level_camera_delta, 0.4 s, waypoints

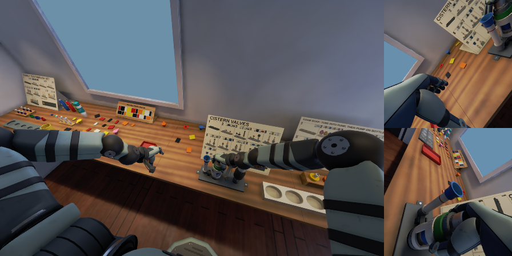R 142 626 351, 0 100 0, -56 0 83, 54, tips 13 7 104, 18 75 105, 3 74 105, -11 67 102. L -176 560 344, 0 100 0, -36 0 -93, 81, tips 13 10 103, 18 -89 104, 3 -89 105, -11 -90 102. Base. Head 16 44. Camera 751, 0 70 72, 100 0 0

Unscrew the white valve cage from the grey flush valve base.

R499500500500594500514t500492500i499507500m500507500r500510500 L501500500 B500500500
